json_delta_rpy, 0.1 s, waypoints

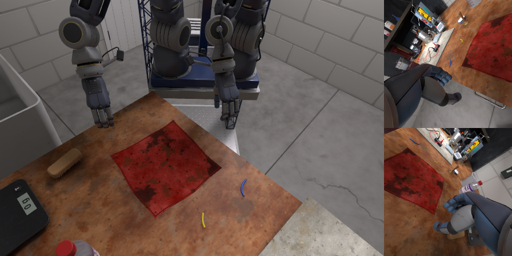R 565 -296 978, 0 0 -100, 95 32 0, 40, tips 13 13 105, 18 65 106, 3 65 105, -10 66 102. L 532 23 976, 0 0 -100, -95 -31 0, 37, tips 13 -16 104, 18 -65 105, 3 -67 105, -10 -66 102. Camera 1020 -94 1475, -64 5 -76, 2 100 5

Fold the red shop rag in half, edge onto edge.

{"right": {"position": {"x": 10.2, "y": 9.8, "z": -20.0}, "rotation": {"roll": -0.2, "pitch": -0.2, "yaw": 3.4}, "grip": 0.37, "thumb": {"thumb_x": 0.0, "thumb_y": 4.2, "thumb_z": -0.5}, "index": {"index_x": 0.0, "index_y": -3.7, "index_z": -0.5}, "middle": {"middle_x": 0.0, "middle_y": -2.2, "middle_z": -0.5}, "ring": {"ring_x": 0.0, "ring_y": -0.2, "ring_z": -0.1}}, "left": {"position": {"x": -10.9, "y": -49.8, "z": -20.0}, "rotation": {"roll": -0.6, "pitch": 0.1, "yaw": 3.4}, "grip": 0.44, "thumb": {"thumb_x": 0.4, "thumb_y": -6.5, "thumb_z": -1.2}, "index": {"index_x": 0.0, "index_y": 4.8, "index_z": -1.0}, "middle": {"middle_x": 0.0, "middle_y": 2.1, "middle_z": 0.3}, "ring": {"ring_x": 0.0, "ring_y": 0.8, "ring_z": 0.0}}}
